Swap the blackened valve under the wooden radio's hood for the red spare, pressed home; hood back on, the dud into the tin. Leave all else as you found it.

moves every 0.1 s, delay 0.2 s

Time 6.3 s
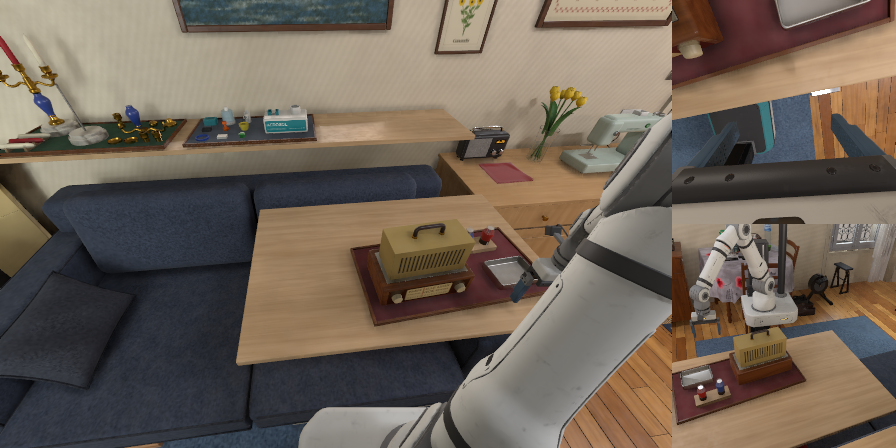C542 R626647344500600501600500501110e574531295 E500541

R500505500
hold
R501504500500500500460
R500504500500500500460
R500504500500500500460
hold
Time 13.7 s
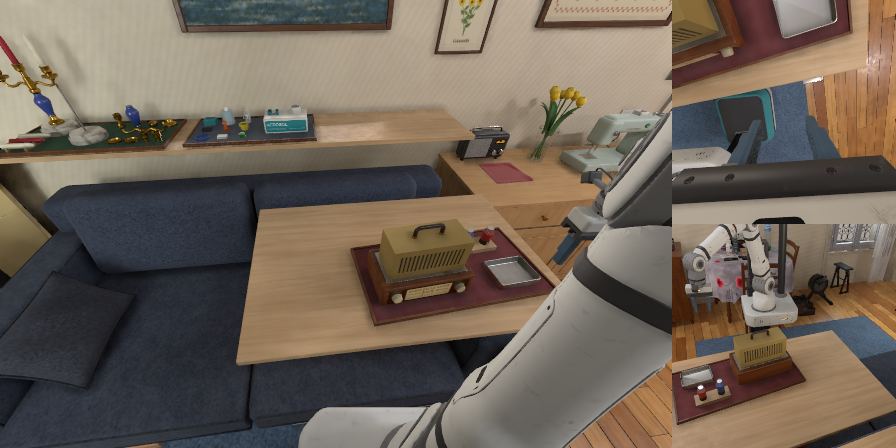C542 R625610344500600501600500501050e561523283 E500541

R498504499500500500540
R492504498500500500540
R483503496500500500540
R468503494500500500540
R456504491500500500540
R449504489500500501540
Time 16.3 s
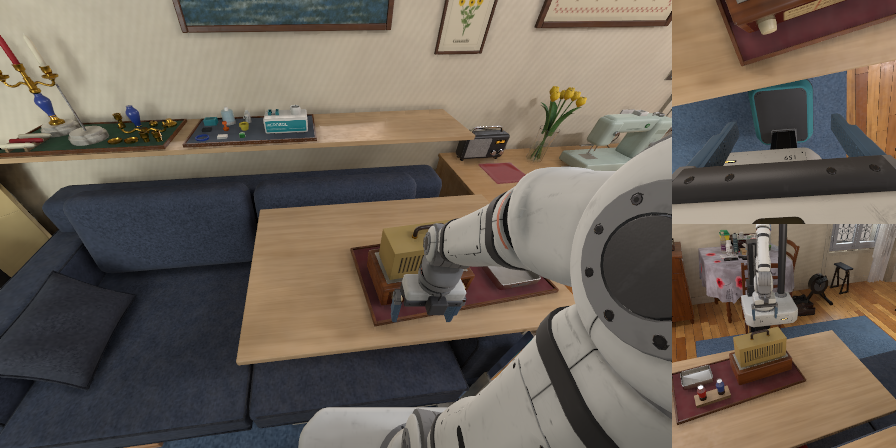C542 R548640328500600501600500501110e538518261 E500541

hold
hold
R500504500
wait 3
R500503500e499503497
Re499507493
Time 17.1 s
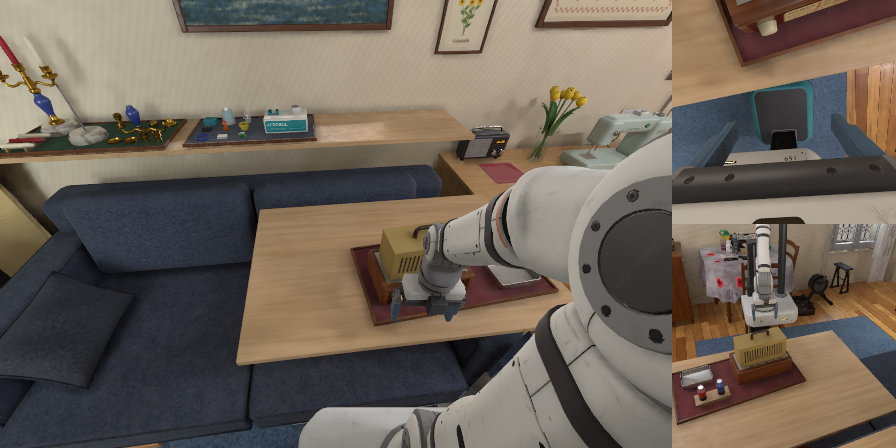C542 R548640328500600501600500501110e538518262 E500541

Re498511489
Re498514487
Re498517486
Re498520485
R500503500e498521484
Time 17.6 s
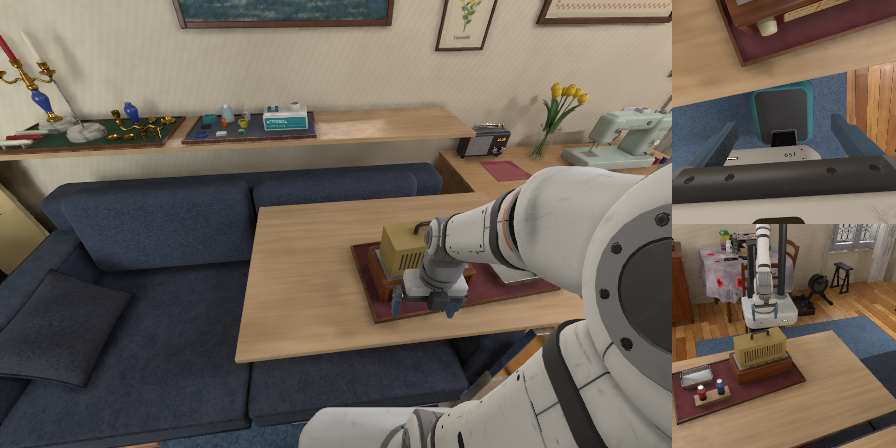C542 R548636328500600501600500501110e538519258 E500541

Re498522485
Re498522486
Re498522487
R500504500e498521489
Re499519491
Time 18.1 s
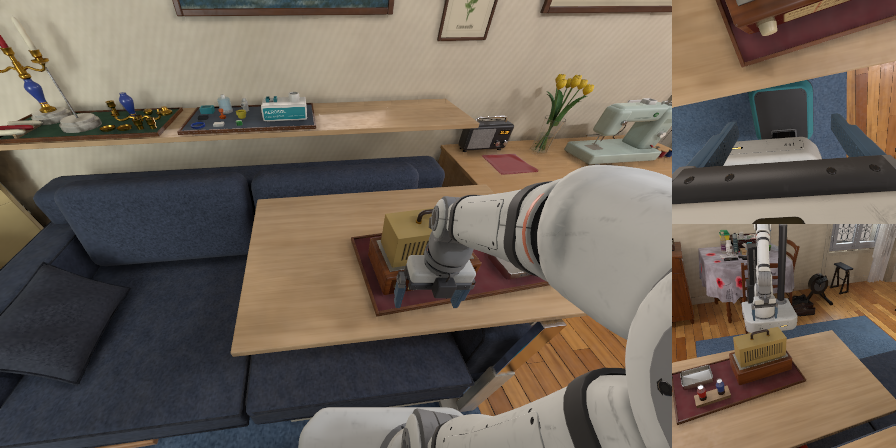C542 R548624328500600501600500501110e536521248 E500541

R500505500e499517492
Re499514494
hold
Re500505498
hold
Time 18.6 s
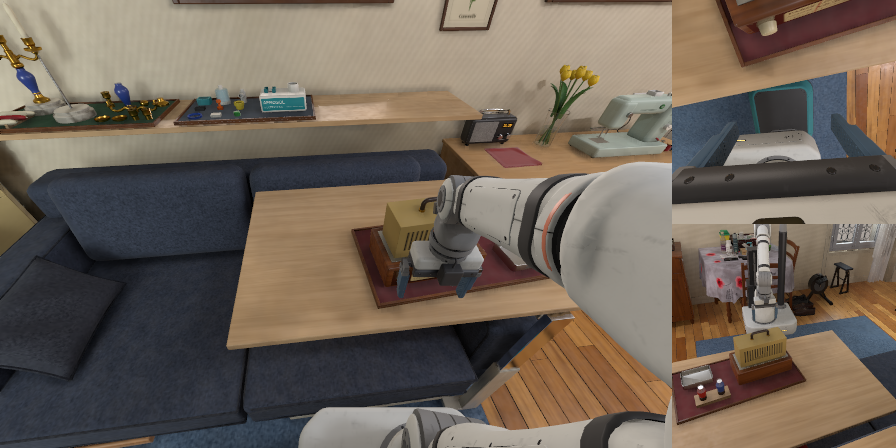C542 R548616328500600501600500501110e536520244 E500541

hold
hold
hold
R499527500
R498547500
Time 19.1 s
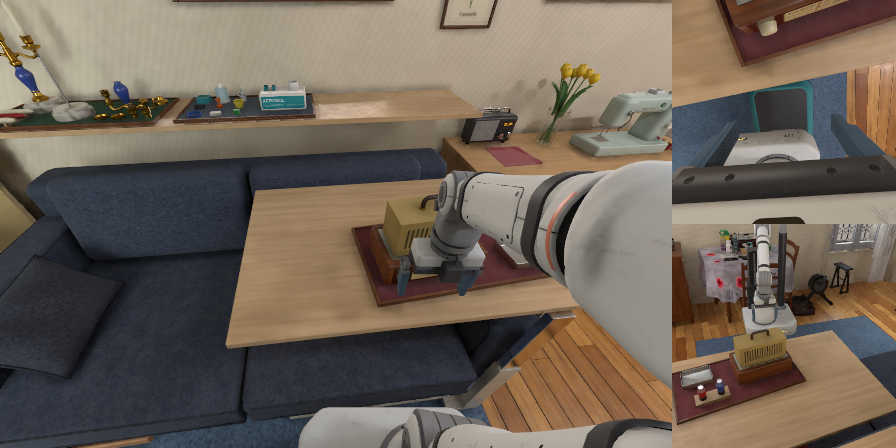C542 R548615328500600501600500501110e536520244 E500541

R499549501
R500539500
R500529499
R500522500
R500517500
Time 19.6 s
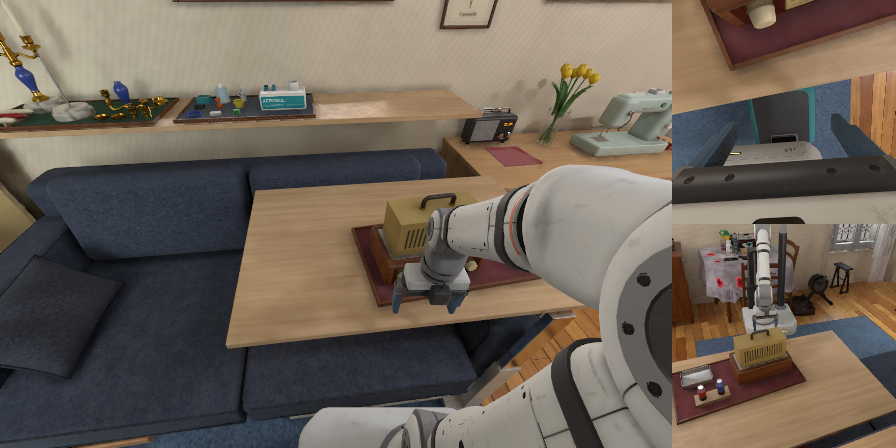C542 R547634328500600501600500501110e537519255 E500541

R500514499
R500510499
R500506500
hold
R500503500500500500460
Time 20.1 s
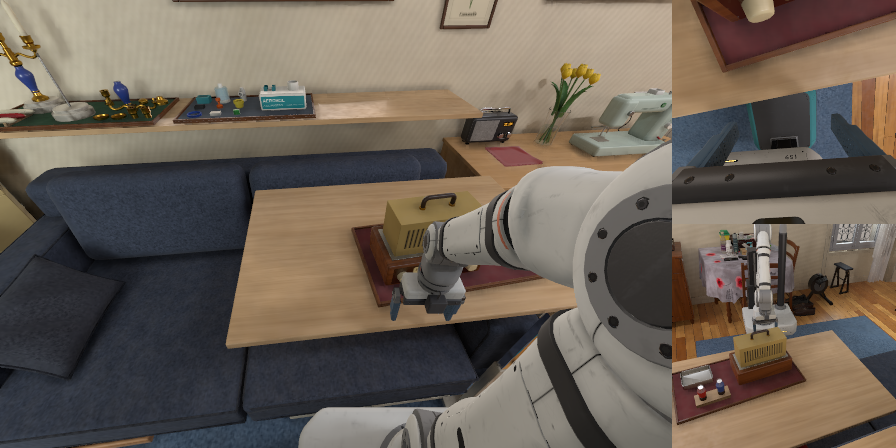C542 R547639328500600501600500501110e538518261 E500541

R500504500500500500460
R500504500500500500460
R500504500500500500460
R500504500500500500460
R500504500500500500460
R500504500500500500462
